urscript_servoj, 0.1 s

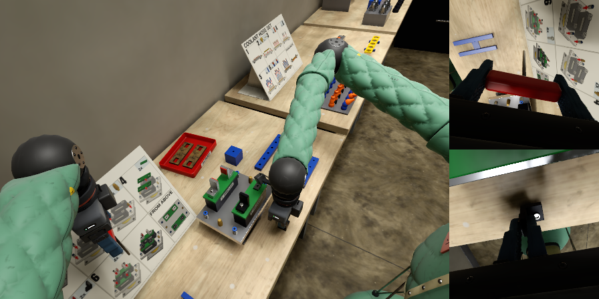R joints 102 28 -97 130 -83 82 -80, 506 29 49, 0 0 -100, 1 -100 0, 10. L joints 135 51 -123 99 -63 90 105, 755 349 279, 0 -1 -100, 91 -42 1, 83. Torso joints 480. Base. Camera 376 408 738, 45 -56 -70, -83 -54 -11
servoj([1.7792, 0.4931, -1.6985, 2.2748, -1.4553, 1.4312, -1.3925]) # right
rq_move(232) # right
servoj([2.3604, 0.8938, -2.1432, 1.7346, -1.1074, 1.5685, 1.8392]) # left
rq_move(62) # left
set_torso([0.480])
set_base([0.000, 0.000, 0.0000])

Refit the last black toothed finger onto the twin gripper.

servoj([1.7920, 0.4954, -1.6828, 2.2719, -1.4323, 1.4419, -1.3973]) # right
rq_move(255) # right
rq_move(116) # left
set_base([0.000, 0.000, -0.0001])
